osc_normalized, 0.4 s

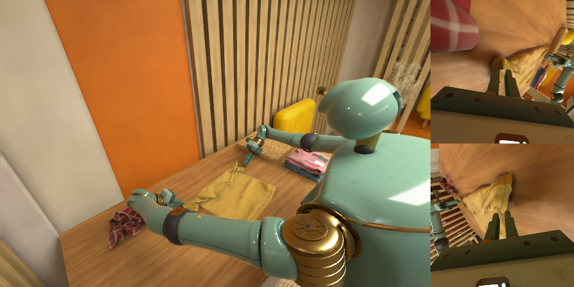R 654 -220 799, 0 74 -67, 0 -67 -74, 13. L 651 230 799, 0 -74 -67, 0 -67 74, 12. Base. Camera 37 504 1477, 67 -55 -50, -66 -75 -6

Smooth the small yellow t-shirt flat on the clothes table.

[-0.004, -0.050, 0.039, 0.000, 0.000, 0.000, 0.40, -0.003, 0.049, 0.033, -0.001, 0.003, -0.001, 0.36, 0.000, 0.000, 0.000]
